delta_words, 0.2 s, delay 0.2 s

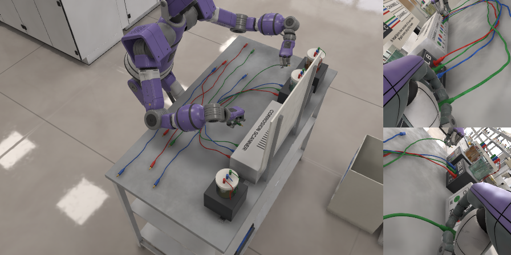R 170 1253 1033, 29 96 -3, 70 -19 68, 0, tips 18 37 105, 19 57 107, 7 45 62, -10 43 56. L 444 1264 1429, 7 97 -24, 35 20 91, 0, tips 18 -37 105, 19 -57 108, 6 -44 63, -10 -42 56. Base. Camera 1331, -3 78 63, 100 3 0

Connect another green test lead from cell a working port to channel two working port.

R right 38 down 32 away 20 tipnear 1 ccw 10 tipright 2 open 1t503519488i504480485m500500500r500500499 L right 13 down 23 near 13 tipnear 1 cw 12 tipright 2t503480487i505520486m500500500r500500500 B500500500
